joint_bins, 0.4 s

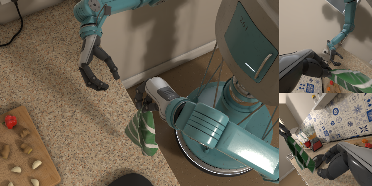R joints 46 18 -15 80 88 -68 19, 566 -67 1057, -30 89 -34, 94 34 5, 29, tips 15 25 124, 21 68 125, 4 69 125. L joints 97 36 -60 82 110 -72 -49, 554 101 1208, 30 -24 -92, 3 97 -24, 0, tips 14 -40 126, 23 -49 125, 5 -50 127. Torso joints 317. Camera 788 434 2094, -24 -37 -90, -88 47 4

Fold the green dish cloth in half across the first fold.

128 128 128 128 128 128 128 76 128 128 128 128 128 128 128 128 128 128 128 128 128 128 128 128 0 128 128 128 128 128 128 128 128 128 128
